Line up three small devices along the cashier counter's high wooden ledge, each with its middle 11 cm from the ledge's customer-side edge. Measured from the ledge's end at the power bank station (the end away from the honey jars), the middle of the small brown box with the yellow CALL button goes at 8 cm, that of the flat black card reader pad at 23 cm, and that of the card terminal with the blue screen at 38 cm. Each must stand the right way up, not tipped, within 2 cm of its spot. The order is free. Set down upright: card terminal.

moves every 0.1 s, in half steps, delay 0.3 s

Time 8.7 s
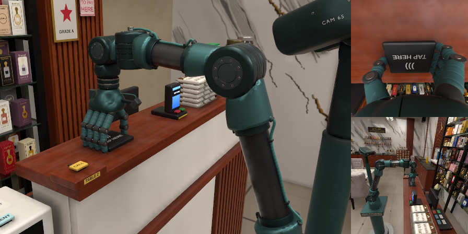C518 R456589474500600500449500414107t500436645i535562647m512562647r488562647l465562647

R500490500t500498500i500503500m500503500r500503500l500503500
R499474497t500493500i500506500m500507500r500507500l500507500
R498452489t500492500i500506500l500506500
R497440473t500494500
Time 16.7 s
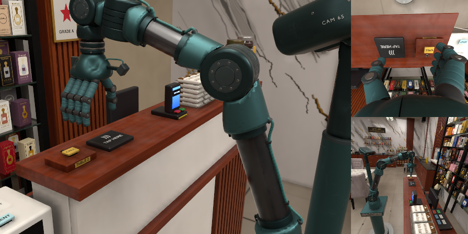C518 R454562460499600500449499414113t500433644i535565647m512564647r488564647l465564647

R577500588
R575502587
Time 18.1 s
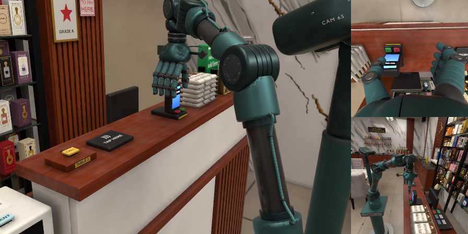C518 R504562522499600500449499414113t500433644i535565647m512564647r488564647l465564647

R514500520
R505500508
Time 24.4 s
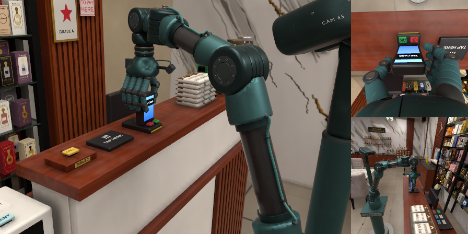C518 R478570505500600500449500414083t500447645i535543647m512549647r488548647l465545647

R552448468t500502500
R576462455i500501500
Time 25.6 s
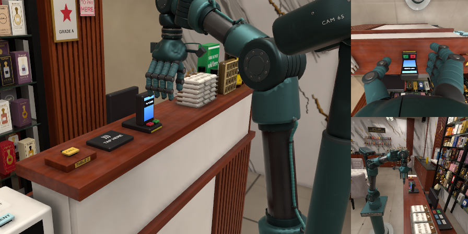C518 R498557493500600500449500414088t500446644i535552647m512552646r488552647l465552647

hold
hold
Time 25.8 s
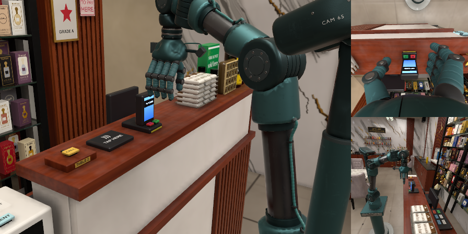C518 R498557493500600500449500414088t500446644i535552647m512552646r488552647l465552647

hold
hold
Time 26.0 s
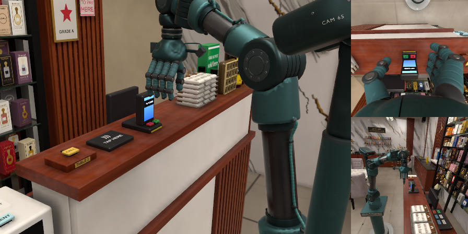C518 R498557493500600500449500414088t500446644i535552647m512552646r488552647l465552647

hold
hold
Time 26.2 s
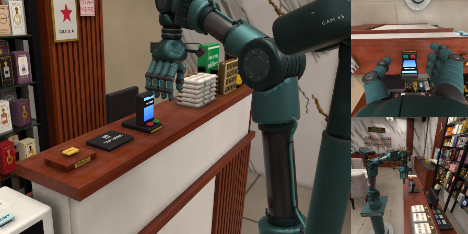C518 R498557493500600500449500414088t500446644i535552647m512552646r488552647l465552647

done
